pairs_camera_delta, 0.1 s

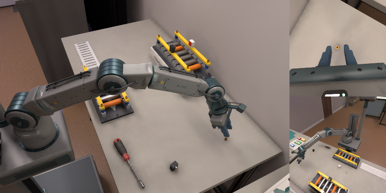R 338 138 938, 44 72 53, -47 69 -55, 30. Base. Camera 843, 1 -69 -72

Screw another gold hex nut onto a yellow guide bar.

position x=+9 y=+2 z=+5 rotation rx=-4.9 ry=-2.9 rz=-3.3 | base forward=+0 left=+0 turn_left=+0.0
